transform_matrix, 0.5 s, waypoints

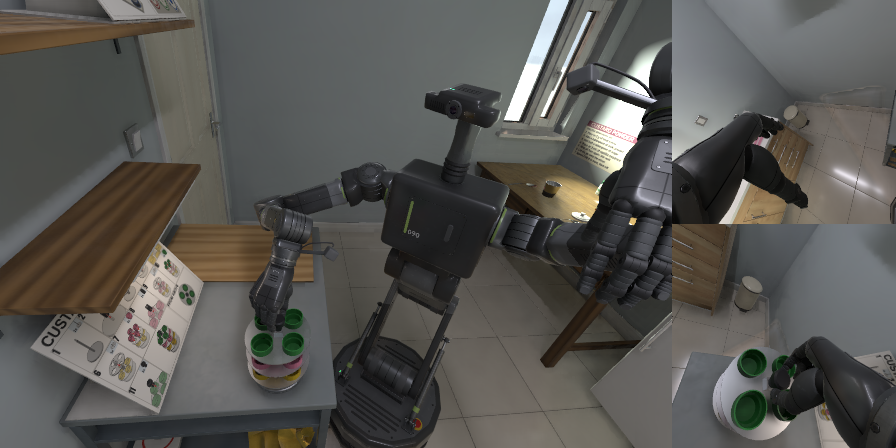R 488 -192 194, 0 -1 -100, 97 23 0, 16, tips 16 25 124, 15 67 125, 7 45 69, -10 41 62, -22 40 56. L 421 244 579, 0 0 -100, -100 0 0, 96, tips 15 12 123, 21 -106 124, 4 -106 125, -13 -107 122, -28 -104 102. Base. Camera 823 132 783, -72 -42 -56, -55 83 9
right matrix: -0.233 0.973 -0.003 0.488 0.973 0.233 -0.006 -0.192 -0.005 -0.005 -1.000 0.194; gripper: 0.016; thumb: 0.016 0.025 0.124; index: 0.015 0.067 0.125; middle: 0.007 0.045 0.069; ring: -0.010 0.041 0.062; little: -0.022 0.040 0.056
left matrix: -0.002 -1.000 0.002 0.421 -1.000 0.002 0.003 0.244 -0.003 -0.002 -1.000 0.579; gripper: 0.096; thumb: 0.015 0.012 0.123; index: 0.021 -0.106 0.124; middle: 0.004 -0.106 0.125; ring: -0.013 -0.107 0.122; little: -0.028 -0.104 0.102
base: 0.000 0.000 0.000

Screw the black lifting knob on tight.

right matrix: -0.242 0.970 -0.005 0.488 0.970 0.242 -0.006 -0.191 -0.005 -0.006 -1.000 0.195; thumb: -0.001 0.026 0.125; index: 0.031 0.065 0.125; middle: 0.007 0.045 0.068; little: -0.022 0.040 0.057
left matrix: 0.000 -1.000 -0.002 0.421 -1.000 0.000 0.002 0.244 -0.002 0.002 -1.000 0.579
